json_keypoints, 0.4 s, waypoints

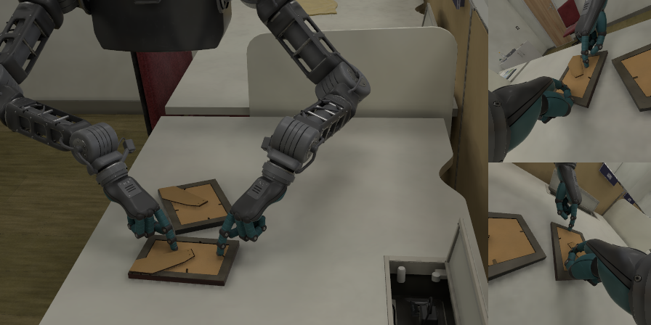R 562 74 15, 2 4 -100, 57 82 5, 0, tips 33 78 94, 29 110 122, 5 40 64, -10 38 58. L 573 286 24, 0 -1 -100, -71 71 -1, 0, tips 33 -78 94, 29 -111 121, 5 -40 64, -10 -38 59. Base. Camera 1763 473 813, -88 -14 -45, -13 99 -5
{"right": {"points": [558.7, 69.4, 135.3, 555.8, 66.0, 15.0, 567.2, 82.4, 15.9], "thumb": [32.7, 77.6, 94.4], "index": [29.0, 110.3, 121.5], "middle": [5.4, 40.0, 64.0], "ring": [-10.1, 37.8, 58.5]}, "left": {"points": [572.2, 287.0, 144.4, 565.5, 293.2, 24.3, 579.7, 279.0, 24.5], "thumb": [33.2, -77.8, 93.9], "index": [28.7, -111.2, 121.1], "middle": [5.4, -40.2, 63.6], "ring": [-9.9, -37.6, 58.5]}, "base": [0.0, 0.0, 0.000]}

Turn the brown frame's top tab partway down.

{"right": {"points": [556.9, 70.3, 124.9, 551.6, 62.1, 4.9, 563.1, 78.5, 4.9], "thumb": [32.7, 77.5, 94.3], "index": [27.0, 99.1, 124.8], "middle": [5.3, 40.0, 63.9], "ring": [-10.1, 37.8, 58.4]}, "left": {"points": [570.4, 287.9, 133.7, 563.3, 294.5, 13.7, 577.4, 280.4, 13.7], "index": [28.8, -106.9, 121.7], "middle": [5.4, -40.2, 63.5], "ring": [-9.8, -37.4, 58.2]}, "base": [0.0, 0.1, 0.000]}
